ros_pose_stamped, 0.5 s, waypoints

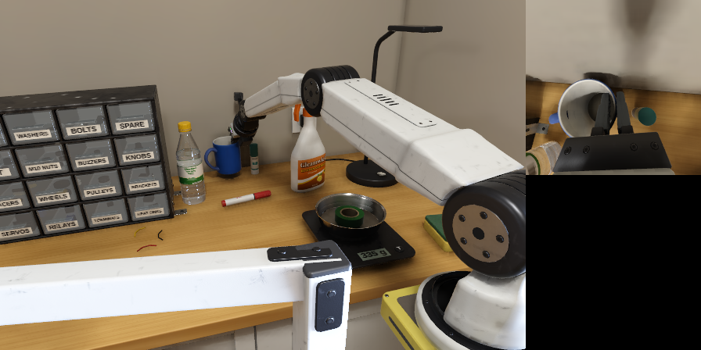R 874 148 107, 73 14 -67, 19 -98 0, 9. Camera -119 298 455, 88 -20 -42, -24 -97 -4
pose: {position: {x: 0.8743, y: 0.1480, z: 0.1066}, orientation: {x: -0.909, y: -0.088, z: -0.405, w: 0.037}}
gripper: {position: 0.0088}

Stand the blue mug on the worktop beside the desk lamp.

pose: {position: {x: 0.8691, y: 0.1479, z: 0.1085}, orientation: {x: -0.909, y: -0.087, z: -0.405, w: 0.039}}
gripper: {position: 0.0000}
